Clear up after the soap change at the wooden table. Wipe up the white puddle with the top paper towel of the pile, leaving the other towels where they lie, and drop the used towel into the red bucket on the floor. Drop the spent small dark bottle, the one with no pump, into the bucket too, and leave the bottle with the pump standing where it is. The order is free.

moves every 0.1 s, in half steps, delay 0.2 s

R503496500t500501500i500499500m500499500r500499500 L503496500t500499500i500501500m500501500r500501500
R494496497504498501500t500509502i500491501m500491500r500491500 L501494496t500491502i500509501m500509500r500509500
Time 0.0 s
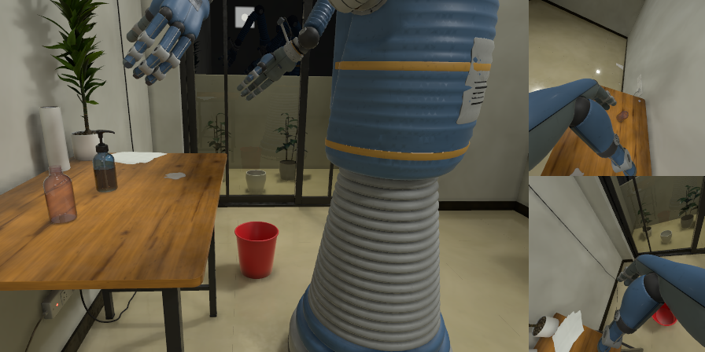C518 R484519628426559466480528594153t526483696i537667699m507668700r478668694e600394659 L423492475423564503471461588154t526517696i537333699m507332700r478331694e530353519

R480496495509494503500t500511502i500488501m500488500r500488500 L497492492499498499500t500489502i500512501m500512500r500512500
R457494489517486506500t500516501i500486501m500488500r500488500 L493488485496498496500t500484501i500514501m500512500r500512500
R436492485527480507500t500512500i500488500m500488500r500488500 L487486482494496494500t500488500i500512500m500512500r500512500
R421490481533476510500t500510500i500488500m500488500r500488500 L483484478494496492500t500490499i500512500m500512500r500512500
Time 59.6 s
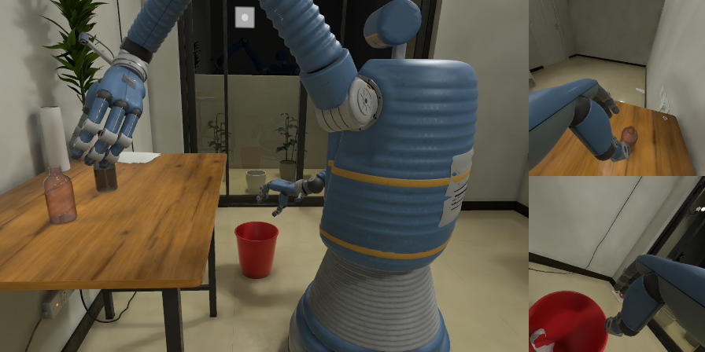C518 R514680686460587530430450551080t526522698i537627700m507628700r478629694e652581673 L399546441452582469445500583087t527481698i537369700m507368700r478368694e491433448

R617444567499518501500e591446513 L493516493
R617444567500518500500e591446511 L483536486501498499500e460530500
R617446567500518500500e589444506 L473554479501498496500e448544493
R614446567500518500500e585444502 L466566475503498494500e440554486
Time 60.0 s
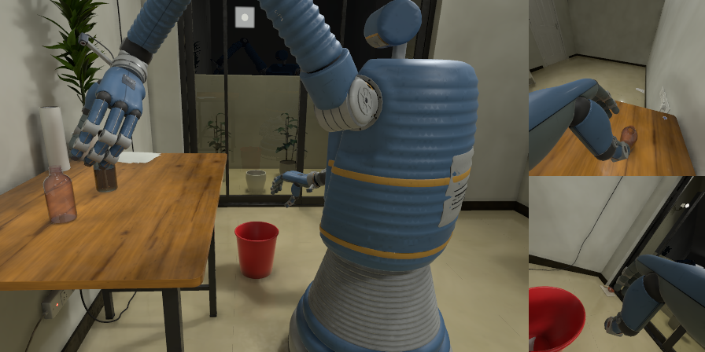C518 R532671696462586533436449558080t526522698i537627700m507628700r478629694e668572677 L398547441452582469445500583087t527481698i537369700m507368700r478368694e490434448

R607450563500518500500e579446499 L464570473e439558479
R595454554500516500500 L466570475503500497500e440562472
R577464542 L470560476e449558469
R555474529500508500500 L476550479504500499500e459552471
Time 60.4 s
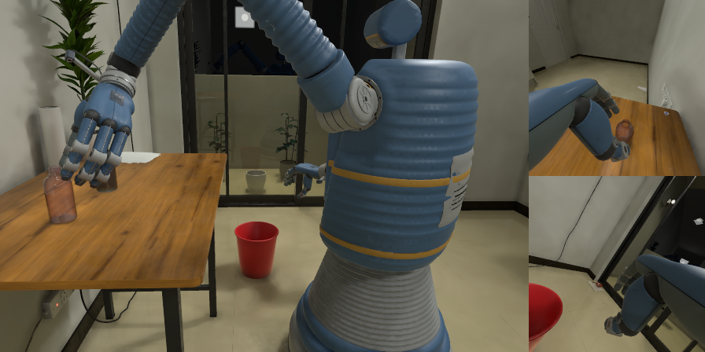C518 R550663707465586537442449564080t526522698i537627700m507628700r478629694e683563677 L393558437455584469444501583087t527481698i537369700m507368700r478368694e482441446

R533486518 L484530487e472536480
Le484520490
R507498504
hold
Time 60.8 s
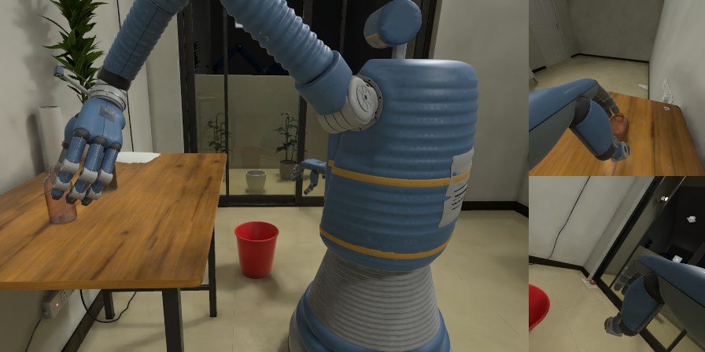C518 R558659712466586538445449566080t526522698i537627700m507628700r478629694e691557677 L389566434457585470443500582087t527481698i537369700m507368700r478368694e475449441

hold
hold
hold
hold
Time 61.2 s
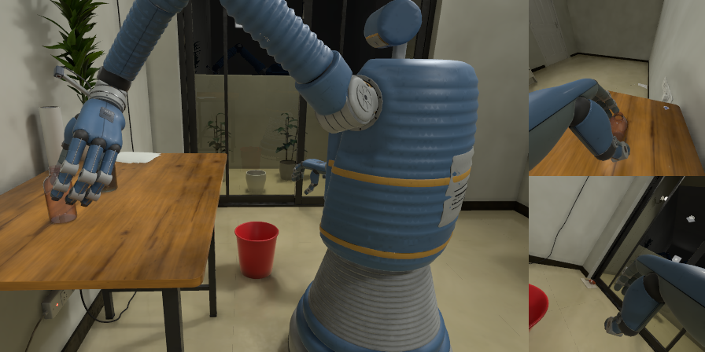C518 R559659712467586538445449566080t526522698i537627700m507628700r478629694e691557676 L389566434456585470443500582087t527481698i537369700m507368700r478368694e475450440

R503498500 L501496499e492508503
Le492510500
hold
R501498499 L501496499
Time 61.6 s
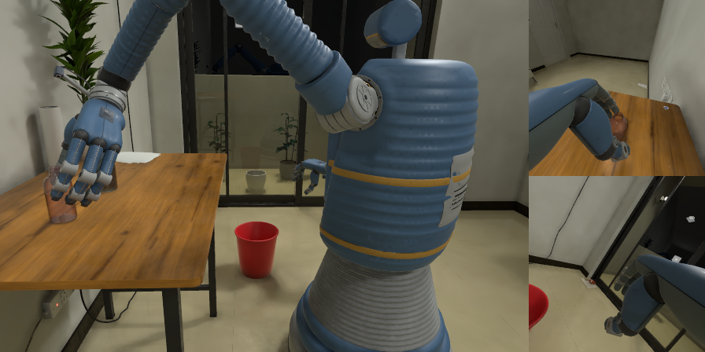C518 R559659712467586538445449566080t526522698i537627700m507628700r478629694e691557676 L389566434456585470443500582087t527481698i537369700m507368700r478368694e475450440

hold
hold
L501498499t500495500i500505500m500505500r500505500
hold
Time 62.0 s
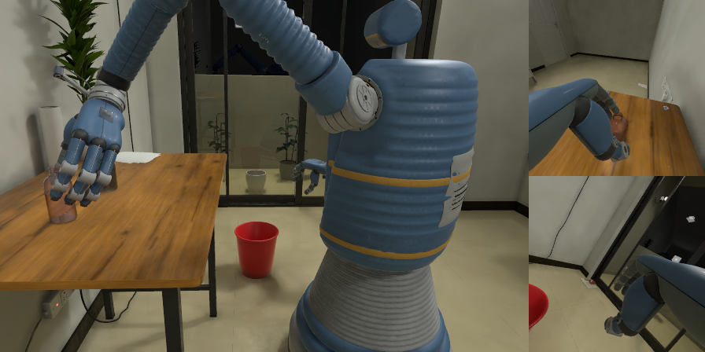C518 R559659712467586538445449566080t526522698i537627700m507628700r478629694e691557676 L389566434456585470443500583087t527481698i537369700m507368700r478368694e475450439

L501500499i500505500m500505500r500505500
L501500499t500496500i500505500m500505500r500505500
Lt500496500i500505500m500505500r500505500
L499498499i500505500m500505500r500505500
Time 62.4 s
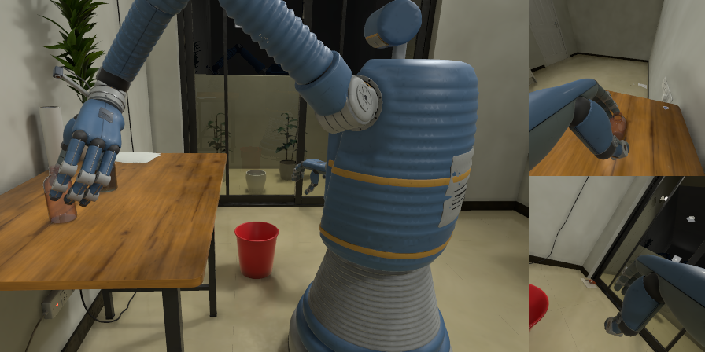C518 R559659712467586538445449566080t526522698i537627700m507628700r478629694e691557676 L388567434456585470443500582077t527477698i537374700m507374700r478373694e475451439

L499498499t499496500i500505500m500505500r500505500
L499500499t499496500i500505500m500505500r500505500
Lt500496500i500505500m500505500r500505500
L501500499t500496500i500505500m500505500r500505500
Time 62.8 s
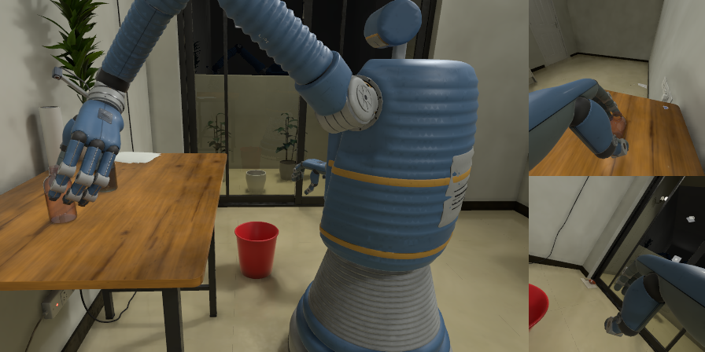C518 R559659712467586538445449566080t526522698i537627700m507628700r478629694e691557676 L388567434456585470443500582066t527473698i537380700m507380700r478380694e474451439

Lt500495500i500505500m500505500r500505500
L501500499t500495500i500505500m500505500r500505500
Lt500495500i500505500m500505500r500505500
L501498499t500495500i500505500m500505500r500505500
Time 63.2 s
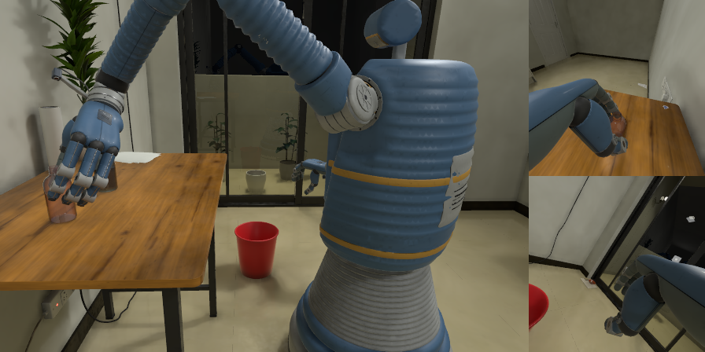C518 R559659712467586538445449566080t526522698i537627700m507628700r478629694e691557676 L388568434456585470443500582055t526467698i537387700m507386700r478386694e474451439

L503486500499500501500t500495499i500502499m500501499r500505500e496504501
L507472504t501486497i500506498m500503498e503498497
L524458515497500503500t502476495i500511497m500505498e514484500
L544450529499500504500t502475494i500514497m500507498e524472507
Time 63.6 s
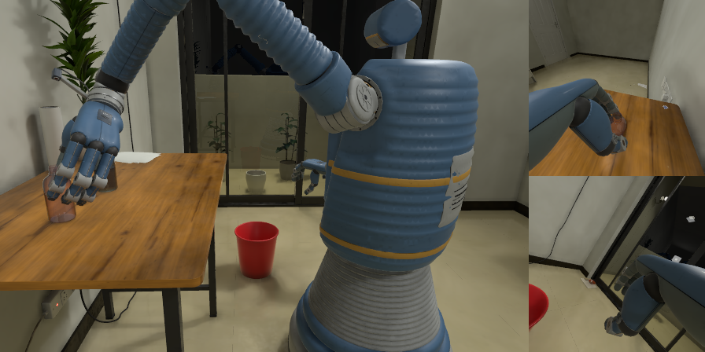C518 R559659712467586538445449566080t526522698i537627700m507628700r478629694e691557676 L388567434456585470443500582050t527465698i537389700m507389700r478392694e474451439

L568456545497500506500t502475495i500515497m500509498r500501500e530464515
L585468556497498506500i500516497e528464522
L590480560e523468528
L584486554497496503500e516474530
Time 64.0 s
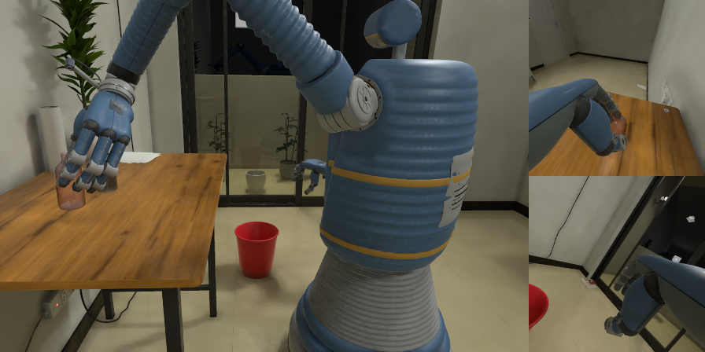C518 R559659712467586538445449566080t526522698i537627700m507628700r478629694e691557676 L394561439454583470444499583048t527462698i537389700m507388700r478394694e478447438

L568490545
L553494532500498500500
L531496520
hold
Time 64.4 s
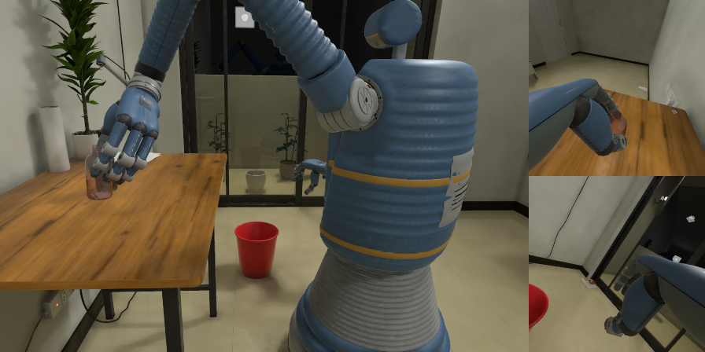C518 R559659712467586538445449566080t526522698i537627700m507628700r478629694e691557676 L407558447452581468443499582048t527462698i537389700m507388700r478394694e482442442

hold
hold
hold
hold
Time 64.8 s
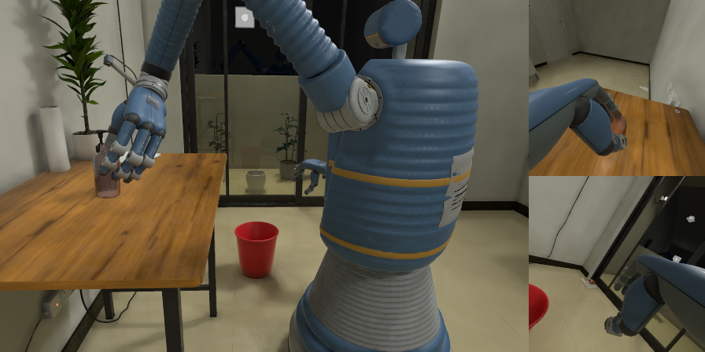C518 R559659712467586538445449566080t526522698i537627700m507628700r478629694e691557676 L410558449452582468443499582048t527462698i537389700m507388700r478394694e483440443

L521494515
L544492535501500501500
L571490562e510480535
L587488580500502503500e510478547
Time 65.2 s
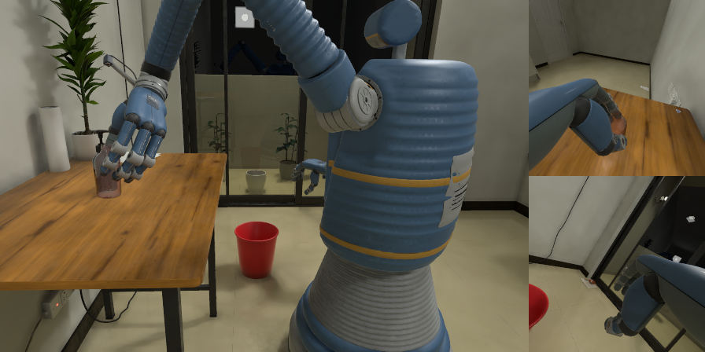C518 R559659712467586538445449566080t526522698i537627700m507628700r478629694e691557676 L411559450452582468443499582048t527462698i537389700m507388700r478394694e483441443

L594490595500504500500e508478558
L594492604501506499500e508478569
L589494612501508496500e506482576
L583494615501510496500e505486583
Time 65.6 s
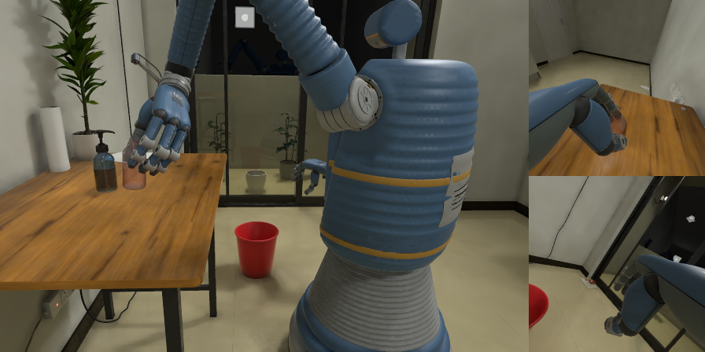C518 R559659712467586538445449566080t526522698i537627700m507628700r478629694e691557676 L424557463450581468444498583048t527462698i537389700m507388700r478394694e486436449

L579494620501512493500e505488586
L575496621503512491500e504490588
L570496625503514491500e505494589
L566498627506514491500
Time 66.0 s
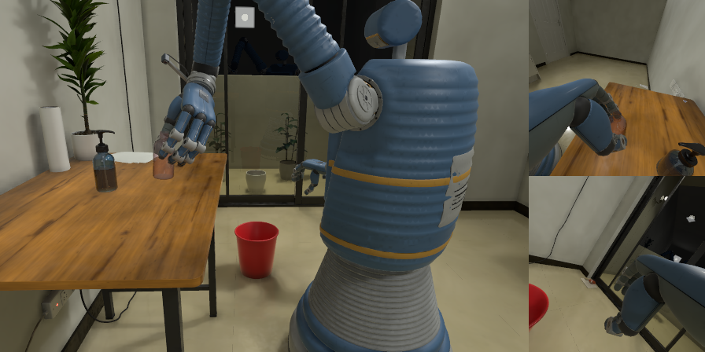C518 R559659712467586538445449566080t526522698i537627700m507628700r478629694e691557676 L437556482449581470449499586048t527462698i537389700m507388700r478394694e488433463

L563498627506516491500
L560498627506516491500
L559498628504518490500
L556498631504518490500
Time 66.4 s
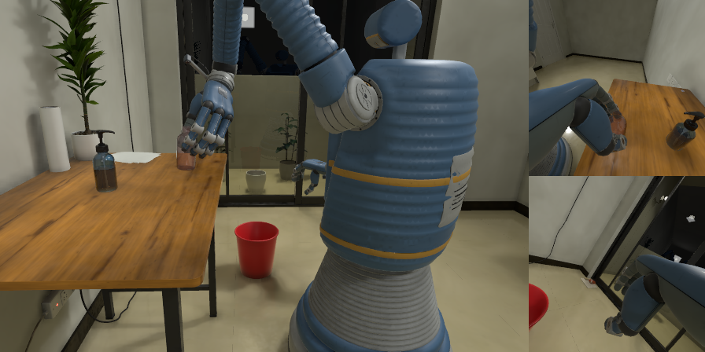C518 R559659712467586538445449566080t526522698i537627700m507628700r478629694e691557676 L448556503450583474455500589048t527462698i537389700m507388700r478394694e490431478

L556500631504518490500
L556500631504518490500
L558502630506520491500
L556504631506520491500
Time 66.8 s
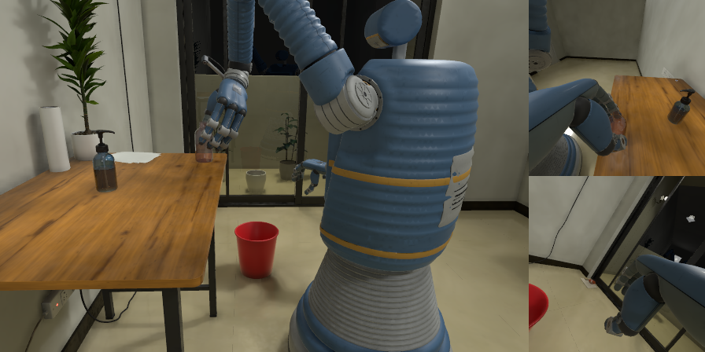C518 R559659712467586538445449566080t526522698i537627700m507628700r478629694e691557676 L457556524452585479463502593048t527462698i537389700m507388700r478394694e493432493

L555508630506522491500
L556512628506524491500
L555518627506528494500
L556524625507530496500
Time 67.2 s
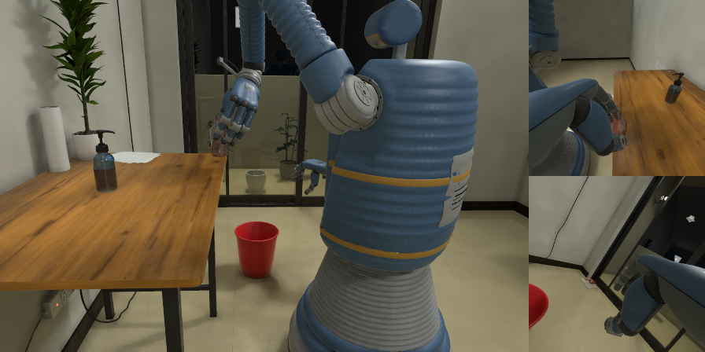C518 R559659712467586538445449566080t526522698i537627700m507628700r478629694e691557676 L466557546453587484473503596048t527462698i537389700m507388700r478394694e497434508

L556532625510532496500
L555538624510536496500
L553546620510538496500
L550554617511542497500
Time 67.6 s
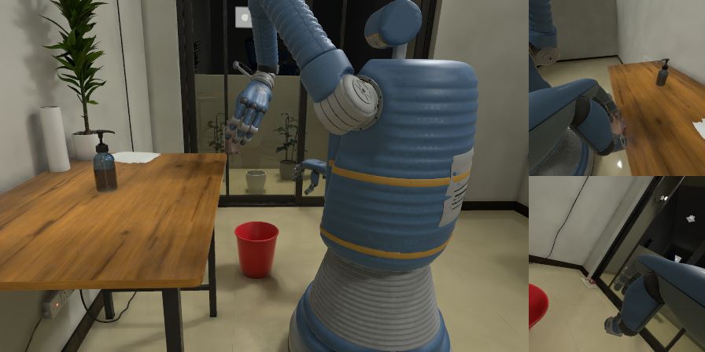C518 R559659712467586538445449566080t526522698i537627700m507628700r478629694e691557676 L475561567454588493488501599048t527462698i537389700m507388700r478394694e502438522

L549564613513544498500e523540571
L549570607513548498500e522540566
L545576600514550500500e522540561
L540582593514550500500e503550554
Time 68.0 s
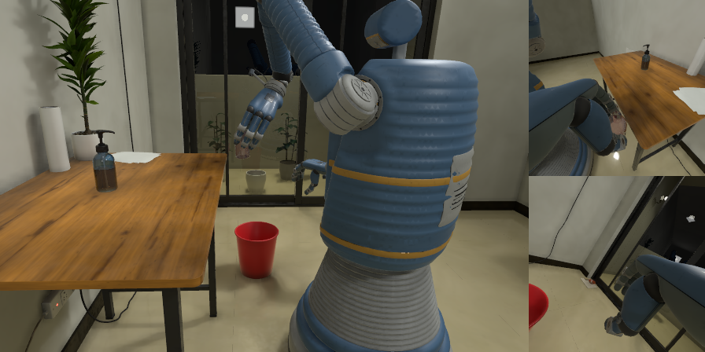C518 R559659712467586538445449566080t526522698i537627700m507628700r478629694e691557676 L483570586455589507510498599048t527462698i537389700m507388700r478394694e507444534

L537586585514552500500e486558548
L535590582514552500500e485560547
L532594579516550501500e489560548
L530596580516550501500e476572547
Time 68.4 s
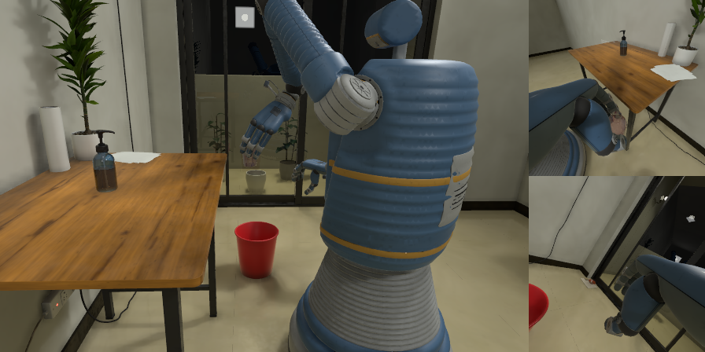C518 R559659712467586538445449566080t526522698i537627700m507628700r478629694e691557676 L490584602459588524537493593048t527462698i538389700m507388700r478394694e510451543

L526600582516550501500e476580550
L523604585514550500500i499516496m501510497e486580551
L518606585514548500500e478592548
L518608585513546501500e469602546
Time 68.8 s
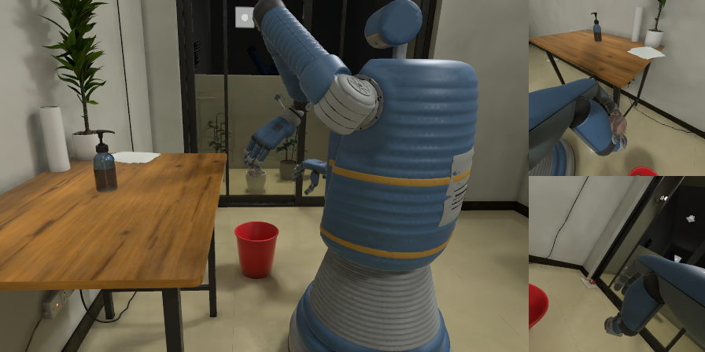C518 R559659712467586538445449566080t526522698i537627700m507628700r478629694e691557676 L495599617466585540561487578048t527462698i538389700m507388700r478394694e507461551

L512608585513544501500e473606544
L509610585513542501500e486604545
L504610585513540501500e479612538
L502612583511538500500e468624530
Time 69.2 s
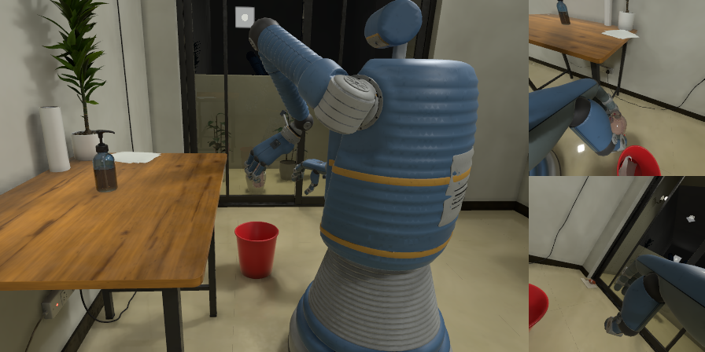C518 R559659712467586538445449566080t526522698i537627700m507628700r478629694e691557676 L498617631477582552578484560048t527462698i537389700m507389700r478394694e504476559

L498612585510536501500e471628527
L494614583510534501500e485622527
L494612583510534501500e500616528
L492612582510532501500e506616525
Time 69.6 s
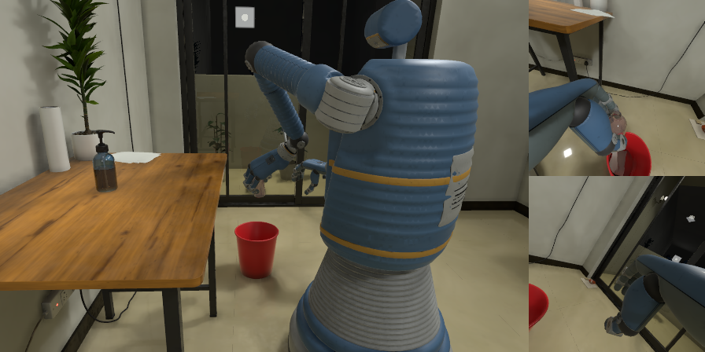C518 R559659712467586538445449566080t526522698i537627700m507628700r478629694e691557676 L499636646489579560589482541048t527463698i537389700m507389700r478394694e500493564

L489614579510530501500e507622521
L489616576509528503500e509630517
L489620571509526503500e513638513
L489624562509522503500e517640506
